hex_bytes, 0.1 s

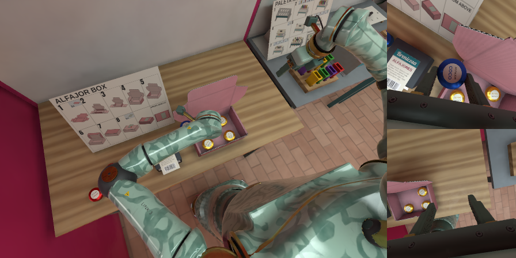R 359 495 425, -8 98 19, 92 0 39, 66. L -2 666 265, -30 90 32, 74 0 68, 55. Base. Camera 1636, 3 93 36, 100 -3 0

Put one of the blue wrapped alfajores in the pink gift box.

8008008008008008006727938FC8087FB801825895800800800
